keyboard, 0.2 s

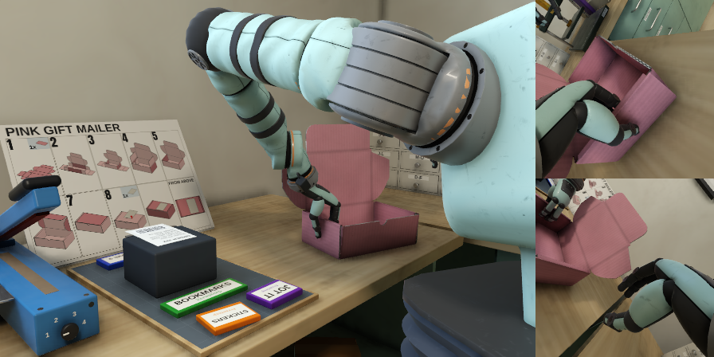R 425 158 1054, -34 90 28, -85 -42 31, 36, tips 13 15 105, 18 63 106, 4 63 105. L 118 279 916, -7 100 3, -90 -5 -42, 3, tips 13 -31 104, 17 -47 104, 1 -47 105. Base. Camera 1118, 0 17 98, 100 -1 0

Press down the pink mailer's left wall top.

L> x3
